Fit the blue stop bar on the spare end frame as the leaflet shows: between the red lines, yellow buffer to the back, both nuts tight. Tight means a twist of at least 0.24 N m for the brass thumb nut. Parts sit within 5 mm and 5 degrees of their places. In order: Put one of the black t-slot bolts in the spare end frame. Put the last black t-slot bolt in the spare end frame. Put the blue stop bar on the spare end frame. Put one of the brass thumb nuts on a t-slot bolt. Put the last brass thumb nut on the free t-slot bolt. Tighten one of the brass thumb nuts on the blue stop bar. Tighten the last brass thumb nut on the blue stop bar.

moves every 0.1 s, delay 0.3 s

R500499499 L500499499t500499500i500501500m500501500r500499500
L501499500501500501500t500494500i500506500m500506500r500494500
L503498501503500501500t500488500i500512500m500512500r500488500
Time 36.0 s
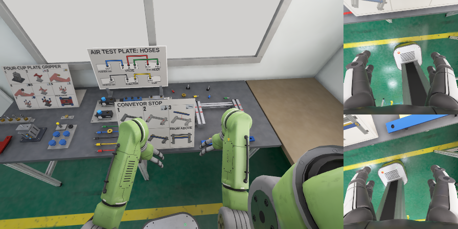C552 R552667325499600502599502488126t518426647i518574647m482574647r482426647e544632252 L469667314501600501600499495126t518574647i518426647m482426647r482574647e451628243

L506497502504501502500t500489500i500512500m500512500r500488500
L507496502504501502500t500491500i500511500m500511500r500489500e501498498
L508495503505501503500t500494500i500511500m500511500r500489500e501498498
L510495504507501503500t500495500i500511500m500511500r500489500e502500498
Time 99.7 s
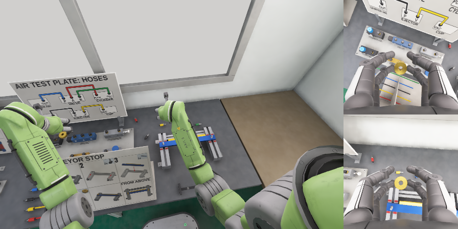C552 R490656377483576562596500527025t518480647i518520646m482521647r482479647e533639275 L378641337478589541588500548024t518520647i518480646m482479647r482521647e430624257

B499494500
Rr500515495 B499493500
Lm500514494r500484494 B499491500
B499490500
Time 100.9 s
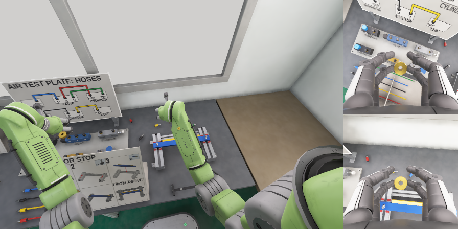C552 R490656377483576562596500527025t518480647i518520646m482521646r482479647e533639275 L378641337478589541588500548024t518520647i518480646m482479646r482521647e430623257

B499494499
Rr500517495 B500496499
hold
Lm500517495 B500499501
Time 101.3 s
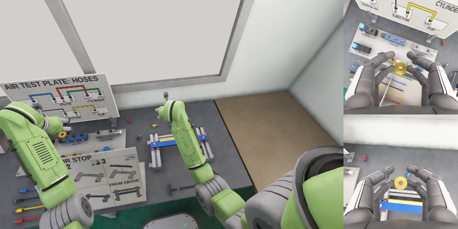C552 R490656377483576562596500527025t518480647i518520646m482521646r482479647e533639275 L378641337478589541588500548024t518520647i518480646m482479646r482521646e430623257

Rm500484495 Lr500484494 B499499500
Rr500517494 B499497500
B500496500
B500494500
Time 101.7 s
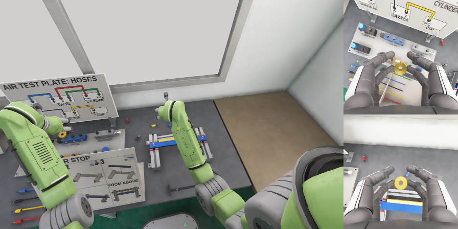C552 R490656377483576562596500527025t518480647i518520646m482521647r482479647e533639275 L378641337478589541588500548024t518520647i518480646m482479647r482521646e430623257

Lm500517494 B499493500
B499491500
B499490500
Lr500484495 B499490500
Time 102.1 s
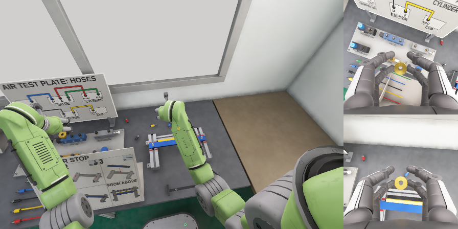C552 R490656377483576562596500527025t518480647i518520646m482521647r482479647e533639275 L378641337478589541588500548024t518520647i518480646m482479647r482521646e430624257

Rm500483494 Lm500518494 B499490500
B499489500
B499489500
B499490500
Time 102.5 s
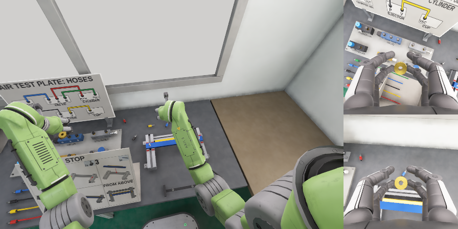C552 R490656377483576562596500527025t518480647i518520646m482521647r482479647e533639275 L378641337478589541588500548024t518520647i518480646m482479647r482521646e430623257

Lr500483494 B499491500
Rm500482494 B499492500
B499493500
Rr500517493 B499494499
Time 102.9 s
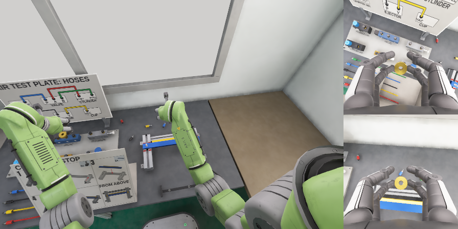C552 R490656377483576562596500527025t518480647i518520646m482521647r482479647e533639275 L378641337478589541588500548024t518520647i518480646m482479647r482521647e430623257

Lm500517493 B499495500
Lr500482494
Rr500517494
Lm500517494 B500499499
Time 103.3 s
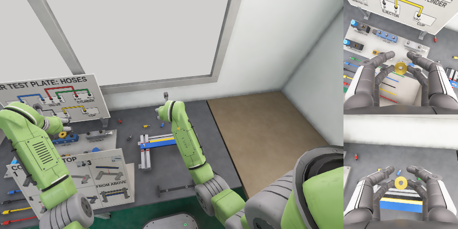C552 R490656377483576562596500527025t518480647i518520646m482521647r482479646e533639275 L378641337478589541588500548024t518520647i518480646m482479647r482521647e430623257

Rm500481493 B500497499
B500495500
B500494500
Lr500481493 B499493500
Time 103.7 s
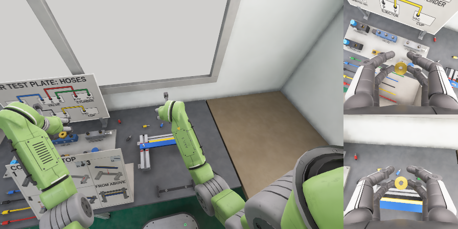C552 R490656377483576562596500527025t518480647i518520646m482521647r482480646e533639275 L378641337478589541588500548024t518520647i518480646m482480646r482521647e430624257

B499492500
B499490500
B499489500
B499489500
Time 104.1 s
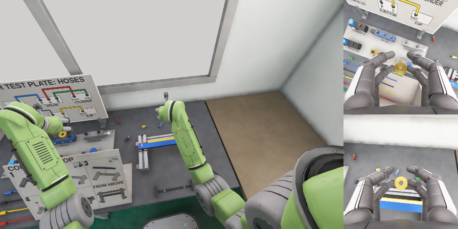C552 R490656377483576562596500527025t518480647i518520646m482521647r482480646e533639275 L378641337478589541588500548024t518520647i518480646m482480646r482521647e430623257

Rm500480493r500517495 B499490500
B499490500
Lr500480493 B499490500
B499490500
